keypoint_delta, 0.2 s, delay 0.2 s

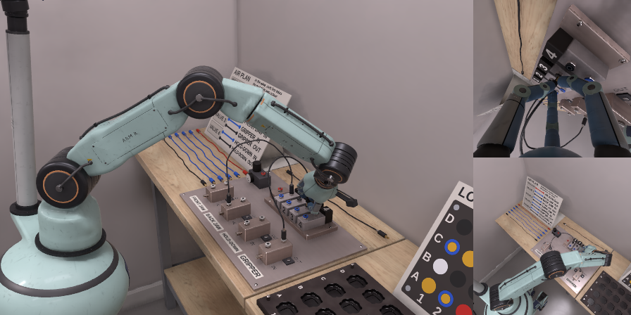R 195 673 1115, -11 76 64, -90 21 -39, 12, tips 0 -3 144, 16 10 146, -17 10 152. Camera 755, -1 44 90, 100 2 0

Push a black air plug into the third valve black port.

R500501502490503495511498504t500506496i501500500m510490495
